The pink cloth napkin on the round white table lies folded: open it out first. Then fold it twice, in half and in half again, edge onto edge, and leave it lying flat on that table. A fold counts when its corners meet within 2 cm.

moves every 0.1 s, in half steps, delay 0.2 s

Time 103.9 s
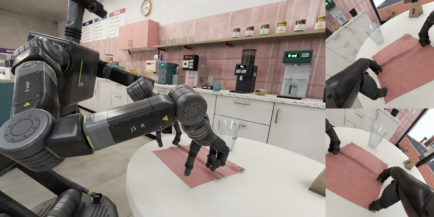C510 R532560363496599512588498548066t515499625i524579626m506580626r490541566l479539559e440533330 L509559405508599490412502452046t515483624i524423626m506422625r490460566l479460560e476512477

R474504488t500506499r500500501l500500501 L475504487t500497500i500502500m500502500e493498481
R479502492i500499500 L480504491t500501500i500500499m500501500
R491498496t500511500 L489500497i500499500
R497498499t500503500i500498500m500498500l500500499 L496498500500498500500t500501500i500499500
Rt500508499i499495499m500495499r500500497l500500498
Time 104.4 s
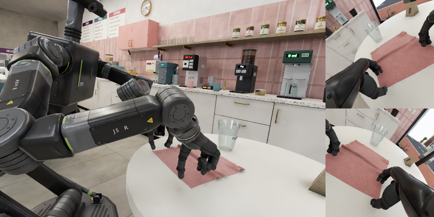C510 R525561359496599512588498548050t515511624i524576626m506576625r490540566l479539560e434532327 L502561401508599490412502452043t515482624i524425625m506424625r490460566l478461560e474513473

Rt500503500i500500499m500501500r499500500l501500500
R504492507t500508500i500496500m500496500 L508492505t500495500i500505500m500506500
R514484519t500511500i500492500m500492500r500500501l500500501 L522484509t500489500i500511500m500511500
R525480529t500512500i500490500m500489500 L536482515t500488500i500512500m500511500
R532482532t500502500i500499500m500499500 L541484517t500495499i500502499m500502499
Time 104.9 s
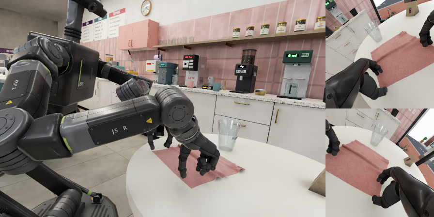C510 R527559361495599512588498548034t515521624i524571625m506571625r490540566l479539560e436532328 L505559402508599490413502451034t515478624i524429625m506429625r490460566l478461560e475512474

R535488533500498500500t500507498i500498499m500497499r500500498l500500498 L541490517500504500500t499500500i500502500m500502500
R535496533501492497500t499502500i500498500m500498500r500500501l501500500 L541494517500510500500t500501500
R535500533501484497500t500503500i500498500m500497500r500500501 L541498517501516497500t500494499i499505500m500505499l501499499
R535500530501480497500t500506499i500497500m500496499r500500499l500500499 L538502516501520497500t500499500i500502500m500502500l501500500
R531506528501480497500t500501500i500499500m500499500r499500500l500500501 L534510516501522497500t500498500i500501500e511494529
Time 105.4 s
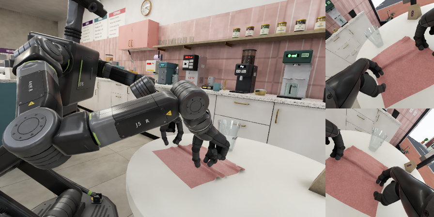C510 R537558369495599512584498554020t515530624i524564625m506564625r490540566l479539559e447533335 L516558406507599490409502458021t515472624i524436625m506436625r490460566l478461560e477509479

R525518522501482497500t500503500m500498500r500500499l500500499 L527518514501520497500t501494499i500503499m500503499r500499499l500500499
R516526514501486497500t500497501m500501501r500500501l500500501 L517526508499514498500t501500500i500501500m501500500r500500501l500499500
R504530507t500502500i500499500m500499500 L505530504t500495499i500503499m500503499r500500499l500500499
R498524501t500498500i500500501m500501500 L498524501t499503501i500498501m500498501r500500501l500500501
hold
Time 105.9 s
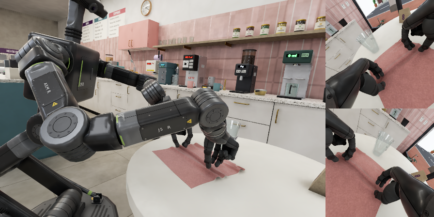C510 R543564374495599512576496565016t515532624i524563625m506562625r490540566l478539559e454534342 L523564409507599489404504471014t516468624i523438625m506438625r490460566l479461559e478511484

L497500502500500500500
hold
Rt499498501m500501501 Lt500503501
Rt499491501i500506500m500508501 Lt500509501i500495500m501493501
R498502501t499484501i500511500m500515501 L498502501t500516500i500489499m501485500
Rt500476500i500516500m500522500 Lt500524500i500484500m500478500
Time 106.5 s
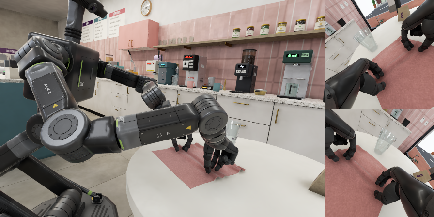C510 R543565374495599512576496565019t515530624i524564626m506564625r490540566l478539560e454534342 L523565408507599489404504471018t515469624i523436626m506436625r490460566l479461560e478512484

Rt500470499i500517500m500526498 Lt500529498i500482500m500476498
Rt500472498m500513499 Lt499527497i500487500m500487499
R496504500t499478497i500507499m500502500 Lt498521497m500497500
Rt499486498 L497502502t499512498m500503501
Rt499494499 Lt498495502i500503500m500502501
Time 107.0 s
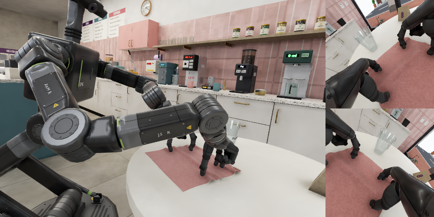C510 R543565374495599512576496565076t517496623i524585625m506589625r490540566l478539560e454534342 L523565408507599489404504471077t516505622i523414625m507411624r490460566l479461560e478512484

Rt499507502i500498500 Lt500481503i500506500m499505500r500500497l500500498
Rt499518503i500494500m500496500r500500498l501500498 Lt500474502i500509500m499508500l501500497
Rt500525502i499492500m500493499r500500497
Ri499493500l501501497 Lt500484500i500506500m500506500r500500497l501499497
Rt500518499i500494499m500494499r500500497 Lt500492499i500506499m500505499
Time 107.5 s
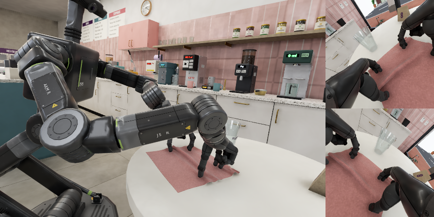C510 R543565373495599511576496565059t516507625i523580625m506583625r490540564l479539558e454534342 L523565408507599489404503471049t516484624i523423625m506418625r490460563l479461557e478512484

Rt500511499i500494500m500495500r500500497l501500497 Lt500496500m500505500r500500497l500500498
Rt499493499i501509500m500506501r500500502l500500502 L499502503i500504500r500500497l500500498
R499504503500500500500t498489500r500500502l500500502 L499502503t499500500m500502500r500499498
Rt498487500l500500502 L499502503500500500500t499505501i500493501m500498501r500500504l500500503
Rt499488500r500500502l500500502 Lt499512500i500487500m500492500
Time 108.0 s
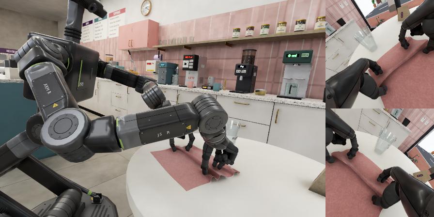C510 R543565374495599511576497565055t516513624i524583625m506584625r490540564l479540557e454534342 L523565408507599489404503471039t516480624i523429625m506424625r491460559l479460554e478512484

R496502500 Lt498516500i500486500m500490501
R496502500500500500500t499493500r500500502 Lt498517500m500492500r499500502l500500502
Lt499514499r499500502l500500502
R497502499t500498500 Lt499509499
hold
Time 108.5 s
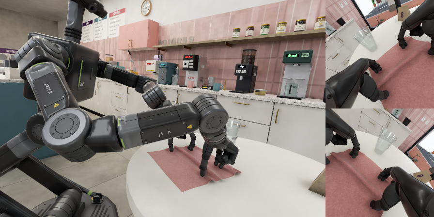C510 R543565374494599511576497565069t514502624i524586625m506586625r490540566l479540559e454534342 L523565408506599489404503471069t515498624i523414625m506414625r490460565l479460559e478512484

Rt500501500 Lt500501500l500501501
Rt500502500 Lt500498500
R494492499t500503500 L496492500t500497501m501499501
R491474496 L489474497t500496501
R480464487t500503500 L479464492500500500500t500495501
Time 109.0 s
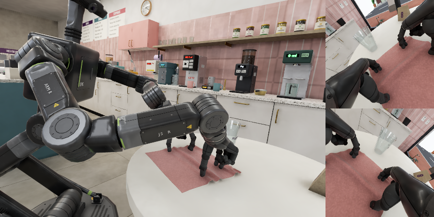C510 R543564373494599511576497565067t515504624i524586625m506587625r490540566l479540559e454534342 L523564408506599489404503471070t514498624i523414625m506413625r490460566l478461560e478512484

R465472475 L463472486t501495500
R456488468 L451486481m499501499e496494482
R457494466 L450494480e494498480
R456496464500502500500 L451496479500498500500e492502476
R454498465501504502500 L450500480500496500500
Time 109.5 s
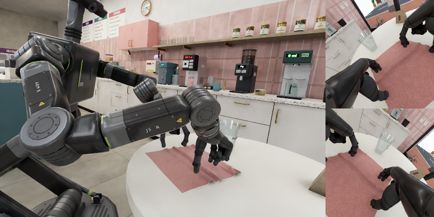C510 R533560365495599511576497565065t515507624i524586625m506587625r490540566l479540559e446532334 L512559403506599489404503471064t515493624i523414625m506414625r490460566l478461560e478509481

R456500464501510502500 L450500480500490500500
R457504466500518500500 L450504480500482500500
R459506469500522500500 L455506481500476500500
R464506473501522502500 L459506483501476502500
R475504483498518501500 L472504489501482502500
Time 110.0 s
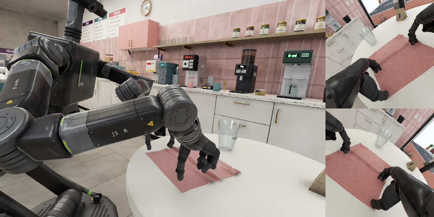C510 R522561356496599512585496553065t515507624i524586625m506587625r490540566l479540559e431532325 L499561397508599490410503457064t515493624i523414625m506414625r490460566l478461560e474513472

R489500493498508501500 L486502497
hold
hold
hold
hold
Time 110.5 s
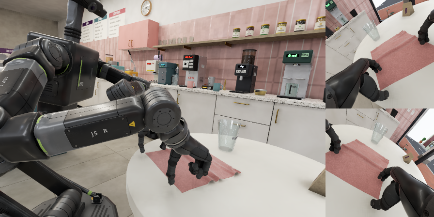C510 R520561354496599512588497548065t515507624i524586625m506587625r490540566l479540559e427531323 L496561396508599491412503452064t515493624i523414625m506414625r490460566l478461560e472514468

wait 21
R497498502t500507500i500494500m500494500 L499500503t500494500i500506500m500505500
R497500502t500511500m500489500 L499502503t500489500i500510500m500510500
R498502501t500506500i500494500m500494500 L499502503t500495500i500502500m500502500l501500499
R499504503t500504500i500495500m500495500 L498502501i500501500m500501500l501500500
R498504504t500499500i500499500m500499500 L498504501t500497500i500503500m500504500
R497504502t500504500i500498500m500497500r500500499 L498506501t500495500i500504500m500504500l500500499
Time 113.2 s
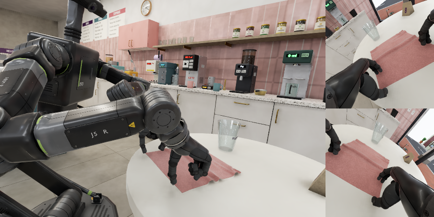C510 R520562354496599512588497548049t515515624i524579625m506578625r490540566l479540559e427531323 L497562396508599491412503452052t515486624i523419625m506419625r490460566l479461560e471514468

R497504502t500501500i500498500r499500500 L498504504t500499500i500502500m500501500l500499500
R499504503t500502500i500499500 L498504504497500499500t500499500i500501500m501500500
R499502503t500508499i499495500m500496499r500500499l500500499 L499504503t500494499i500504499m500504499r500500499l500500499
R497502502t500502500i500499500m500499500r501500500l500499500 L499504503t500499500i500502500m500502500r501500500l500501500
R497504502t500507500i500497500m500497500r500501499l500500499 L499504503t500496500i500502500m500502500e500496496
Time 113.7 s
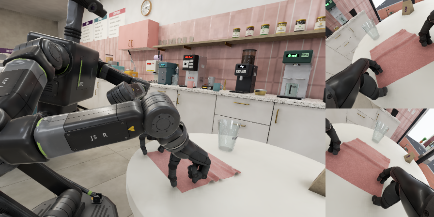C510 R520564354496599512588497548044t515517624i524577625m506575625r490540566l479540559e426532323 L497564397508599490412502452045t515483624i523423625m506422625r490460566l479460560e471516469

R498502501t500497501i500501501m500502501r500500501l500500501 L498504501t500502501i500499501m500499501r500500501l501500501e500496496
R498500501i500501500 Li500499500
Rt500496500m500503500r500500501 Lt500503500
Rt500495500m500503500 L499502503t500503500
Lt500503500
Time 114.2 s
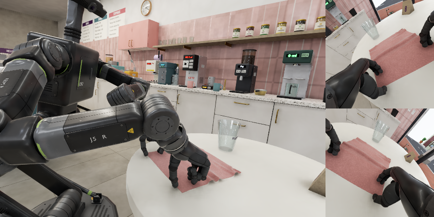C510 R519565354497599512588497548039t515521624i524575625m506574625r490540566l478539560e426532323 L497565397508599490412502452040t515480624i524425625m506425625r490460566l479461560e471515468

Rt499496500 Lt500503500
Rt499496500
R499502503t500503500i500496500m500496500 Lt500497500i500504500m500503500
R500502504 L500502504m500504500
R503502505i500496500m500496500 L503502505t500496500i500504500
R503502505t500505500i500496500m500496500 L503502505t500495500i500504500m500504500
R503502505i500496500m500496500 L506502506i500504500m500504500
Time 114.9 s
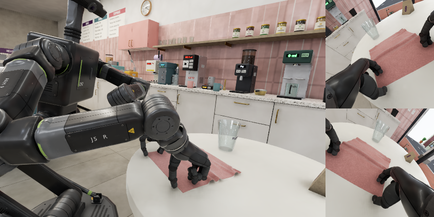C510 R520565355496599512588497548038t515519624i524572625m506572625r490540566l478539560e427532324 L497565397508599490412502452037t515480624i523428625m506428625r490460566l479461560e472515469

R506502506t500504500i500496500m500496500 L506502506i500504500m500504500
R506502506t500505500i500496500m500496500 L506502506t500495500i500504500m500504500
R504502507i500496500m500496500 L506502506i500504500m500504500
R504502507t500505500i500496500m500496500 L506502506t500495500i500504500m500504501
R504502507t500505500i500496500m500496500 L506502506t500494500i500504500m500504501
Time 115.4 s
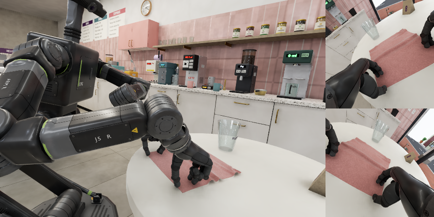C510 R521565355496599512588498548030t515522624i524566625m506567625r490540566l478539560e428533324 L498565397508599490412502452029t515478625i524434625m506434625r490460566l479461560e472515470

R505502504t500506500i500496500m500496500 L506502506i500504500m500504500
R505502504i500496500m500496500 L506502506t500494500i500504500m500504500
R504502507t500507499i500496500m500496500 L506502506t500494499i500504500m500504500
R504502507t500507499i500496500m500496500 L506502506t500493499i500505500m500504500
R506502506i500496500m500496500 L506502506t500493499i500505500m500504500
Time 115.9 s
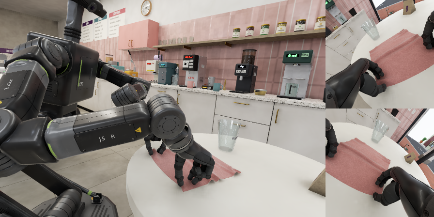C510 R522565356496599512588498548019t515526625i524560625m506561625r490540566l478539560e430533325 L500565398508599490412502452018t515473625i524440625m506440625r490460566l479461560e472515470

R503502505t500504500i500495500m500496501 L504502507i500505500m500503501
R500502504t500504500i500495500m500497501 L503500505t500496500i500505500m500503501
R500502504i500495500m500497501 Lt500496500i500505500m500503501
Rt500504500i500495500m500496501 Lt500496500i500505500m500503501
Rt499504500i500495499 Lt500496500i500505499m500503501
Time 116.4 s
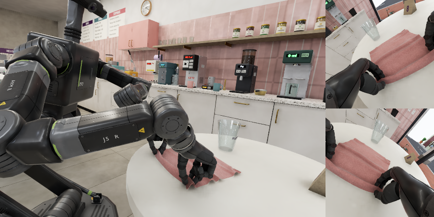C510 R524565357497599512588497548004t516534624i524553625m506553625r490540566l478539560e431533326 L502565399508599490412502452002t515464624i524447626m506448624r490460566l479461560e473515471

Rt499504500i500495499m500496501 Lt499496501i500505499m500504501
Rt500505500m500496500 Lt500495500m500504500
Rt500506500m500497500 L496504500500500500500t500493500
Rt500505499 Lt500492498i499503499m500502499
Rt500509497i498496498m500496498r500500499l501500499 Lt501486496i498505498m500505497r500500498l500500498
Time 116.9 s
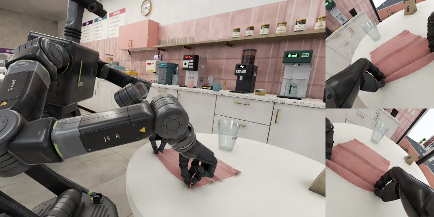C510 R524565357497599512588497548000t515536625i525549625m506548626r490540566l478539560e431533326 L502564399509599490412503452000t515464626i524452625m506451626r490460566l479461560e473515471

Rt501515495i497493497m499493497r500500497l501500497 Lt501480493i497508497m499508496r500500497l500500497
Rt501520492i497491496m499491495 Lt501478492i496509496m499510495
R497502502t501520493r500500497 L497502499r500500497l501500497
R496500500r500500497l501500498 L496500500r500500497
Rm497491496l501500498 Ll501499498
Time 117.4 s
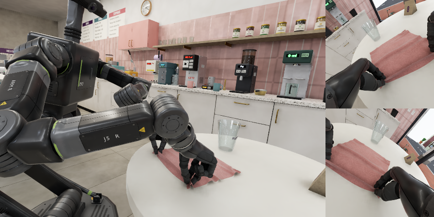C510 R524565357497599512588497548000t516537625i525547625m507548625r490540563l479539557e431533326 L502565399509599491412503452000t515462626i524452625m507450626r490460563l479461557e473515471

R498500501r500500497l501500498 Lr500500497l500500498
R498500501r500500497l500500498 Lt501479492l500500498
Ri496493497l500500498 L498500501r500499497l500500498
Rr500501497l500500498 Ll500499498
R498498501l500501498 L498498501r500499498
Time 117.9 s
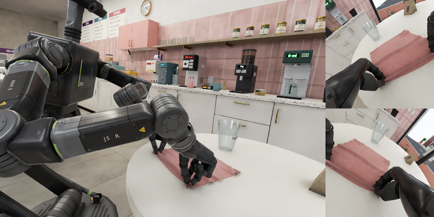C510 R524565357497599512588497548000t515537625i525547624m505548626r490540560l479540554e431533326 L501565399508599490412503452000t516462626i524451625m508450626r490460559l479461554e473515471

R498496501 L499496503r500499498l500499499
R499492503r499501499l500501499 L499490503l500499499
R501486502t501514496i497494498m501494497l500501499 L500484504r499499499
R501480502t500510497i498496499m501495498r500501499 L500482504t501481493i498509496m497508496r499498499l500499499
R502478503r500502499 L500480504t500486496i498506498m498506498
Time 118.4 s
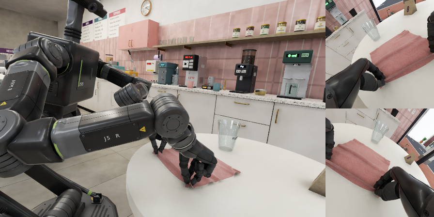C510 R524563357496599512588497548000t515537625i524547625m505548626r490541557l478541552e431533326 L502563399508599490412503452000t516462626i524451625m508450626r490459556l478459551e473514471

R502480503r500501500 L500480504t500488496i498506498r500499500
R502482503l500500501 L502482503l501500501
R499486503 L499488503r500500501
Lm499505497
R498496501
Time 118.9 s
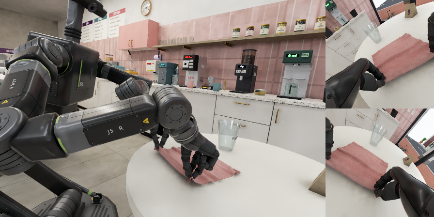C510 R525559358496599512588497548000t516537625i524548625m506548626r490542557l478541552e433532326 L503559400508599490412503452000t515463626i524452625m507451626r490457556l478458552e474512472

hold
hold
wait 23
R510476508498500504500 L510478508498500504500e508482505
R524458516495500508500 L524460516495500508500e517462515
R537454524492500510500t500512496i498495498 L537456524495500510500t501486496e521448522
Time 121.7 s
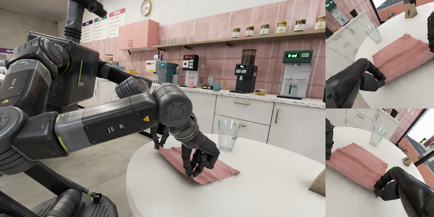C510 R527556358494599511588499548000t516537625i524548625m506548626r490542557l478541552e435531326 L504556400506599489412500452000t515463626i524452625m506451626r490457557l479458552e475511472

R543462527493500511500t500511496 L543462527495500510500t501487496e519446526
R550470530495500510500 L550470530495500510500t501486496e515460528
R554478530494500509500t500511497 L553478533495500510500t501487496
R555490531494500509500 L555490534495500510500
R555500534494500509500 L553500533494500509500
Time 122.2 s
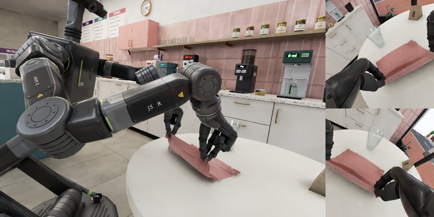C510 R538549365485599506587510548000t516537625i524548625m506548626r490542557l478541552e454526336 L516549407497599485413490452000t515463626i524452625m506451626r490457557l479458552e479500480

R551516532494500509500t500513496i498494498m499494497l501500499 L551516532494500509500t501485495i498506498m499506497
R548526527494500506500t500515495i498493497m499493496r500501499 L547530530494500509500t501483494m499507496r500500499l500500499
R542536526494500506500t500516494i497492497 L542538526495498508500t501482494i497507497m499508496
R535542523496500505500t501518493m500492495 L535544523496500505500t501480493i497508497
R525540517498500504500t501520493i497493497 L525542517497500502500t502479492i497509496m499509495
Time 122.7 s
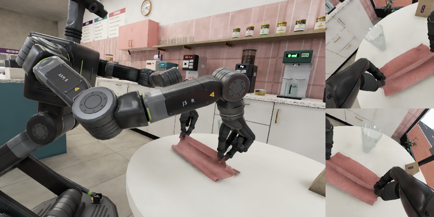C510 R552555372476597501586520547000t516537625i524547624m506548626r490543556l479541551e469521350 L529555415488597480414480452000t515463626i524452625m506451626r490457556l478458551e480503485

R514532510 L515534512498500501500
R506516506t500517494i497493497 L506518506
Rt499512496i497495498m498494497 L499504503500500500500t501484495i497506498m501507497e500496496
Rt499510497m498495498 Lt500489497i497504499m501505498
Ri498495498
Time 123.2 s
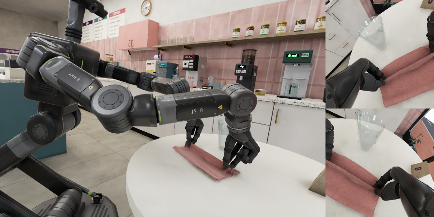C510 R556562375474597500585522547000t517537625i525548625m508548626r490543556l479541551e472520356 L534562417486597479415478453000t515462625i525452625m505451626r490457556l478458551e480506485

Rm498495497r500500501l500500501 Lr500500501l500500501
Lt500488496
hold
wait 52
R498496501499500498500i498496499m500496498r500499500 L499498503501500497500m500504498l501501500
R501496502501500497500t499505498i499502500m500502499r500499502l501499502 L499498503502500496500t500494498i500498501m500498499r500500502l501502502
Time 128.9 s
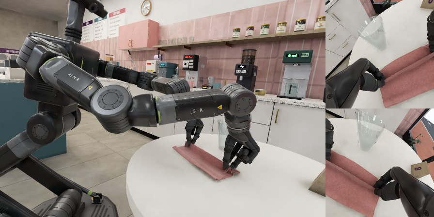C510 R556562375475597500585522547000t516537625i525548625m506548626r490543557l478541552e472520356 L534562417486597479415478453000t515463626i524452625m506451626r490458557l478458552e480506485

R501498502502500496500t499497499i499511501m500511500r500498506l500499503 L499498503502500496500t500503498i501489501m500490499r500502506l500501503
R500498504503500493500t499492499i500516501m500516500r500499504l501498506 L499496503501500494500t500508499i500489500m500485500r500501505l500501504
R503496505505500492500t499491500i500515500m500514500 L503496505503500493500t500510500i500485500m500486500
R506496506505500492500i500509499r500500502l500499504 L507496507505500492500i499490500m500493500r500500502
R509498506505500492500t500498500m500502500l500500502 L508498509504500491500r500500502l500500502
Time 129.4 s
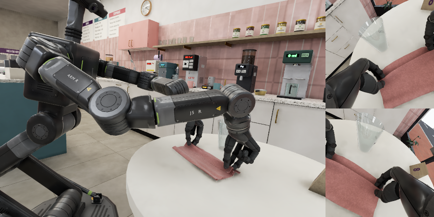C510 R558562375480598503586516548018t515530624i524563626m507564625r490541562l479539558e471522355 L535562418491598482414483452018t515470625i524438626m507436625r490459562l478460556e480506485

R510498508504500491500r500500502 L508498509504500491500r500500502
R510498508504500491500r500500502 L509498511506500491500r500500502
R509498506504500491500 L508498509506500491500l501500501
R509498506505500492500 L508498509504500491500r500501501l501500501
R509498506505500492500r500499501 L507498507504500491500t500499500r500501501
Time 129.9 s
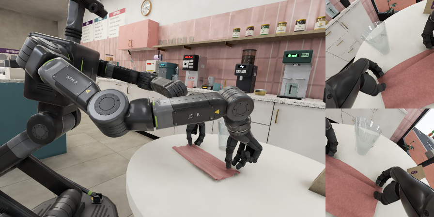C510 R561562377488599507587507548020t515529624i524565625m507565626r490541565l479539559e471523356 L538562420500599486413493452021t515472625i523435626m506435625r490459565l478460558e480506485

R509498506505500490500 L508498509505500492500l500501501
R509496506504500491500 L508496509505500492500
R506486506 L505488508
R503474505502500499500 L500478504
R496468500 L494470501
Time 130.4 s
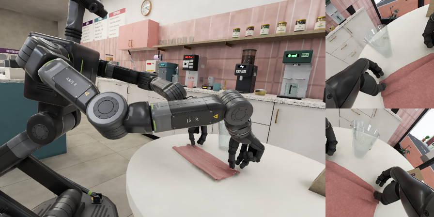C510 R564562378494599510588501548020t515529624i524565625m507565626r490540566l479539559e470524356 L541562422506599490412500452020t515471625i523435626m506435625r490460566l478461559e480505486

R485468495 L486468497
R471476488 L474476488
R459488481 L461486480
R455494477 L455494477e498496489
R459496481 L459496481
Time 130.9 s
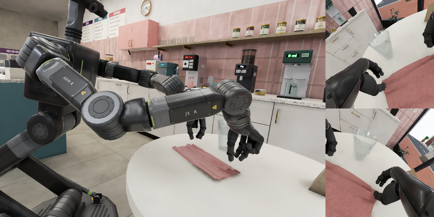C510 R559556375494599510588500548020t515529624i524565625m507565626r490540566l479539559e467525351 L536556419506599489412500452020t515471625i523435626m506435625r490460566l478461559e480503486

R471498488500500500500 L471498488
R481498493 L481500493
R491496496 L489498497
hold
R498496501
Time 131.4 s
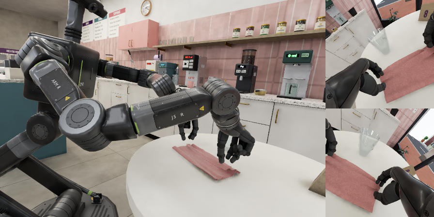C510 R552556372494599511588500548020t515529624i524565625m507565626r490540566l479539559e461528345 L529556415506599490412500452020t515471625i523435626m506435625r490460566l478461559e480503484

hold
R497498502499498498500t500502500i500498500m500497500 L498498501500502500500t500496500i500503500m500503500
R492502498494490494500t500504500i500496500m500496500 L492502498507510500500t500496499i500502499m500501499
R486508492492482491500 L484508493513518501500t500491498i500504499m500504499r500500498l501500499
R485512491490480488500t500503499i499499500m500498499 L480512491514522500500t500499500i500501500m500501500r500499500l501500500
R486516492491482489500t500508498i499497499m500496498r500501498l500500498 L482516495514520500500t500495499i500503500m500503500r500500499
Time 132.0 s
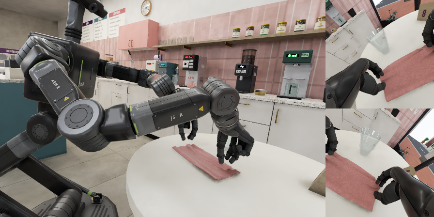C510 R551557371497600507584499554014t515532624i524562625m507561626r490540566l479539559e459529344 L527557415504600494409501458014t516466624i523438625m506437625r490460566l478461559e480503483

R491520496495488492500t500501500i499500500m500499500r499500500l501500500 L489520497508512502500t501491497i500505499m500504499r500500497l500499498e495522492
R494524499498494497500t500504499i500498499m500497499r500500499l500500499e492506495 L496524500503506501500t500501500i501500500m499500500r500500501l500500501e493530493
R497524502t501506498i500496499m499496499r500500497l500500498 L497526502t499505502i500499501m500500501l500500501
R497518502t500497501i501500501m500502501r500500501l500500501 L498520501t499508502i500498501r500500502
R497512502m500503501 L498512501
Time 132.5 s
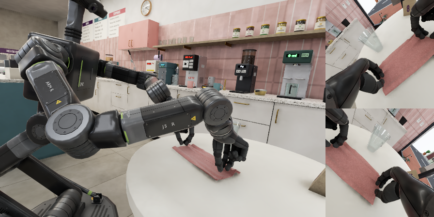C510 R550563369503600502578496562005t516538623i523559624m506557624r490540564l479539558e456531342 L525563414503600501405503468008t515463623i524440625m506440625r490460566l479461559e479507482

Rr500500502
Rr500500501
Rt499498501
Rt499495500i500502499m500503500 Lt500504501i500497500m500497500
R500498504t500489500i500508500m500508500 L499498503t500511501i500492500m500490500
R503498505t500481499i500513500m500513500 L502498503t500519500i500486500m500484500
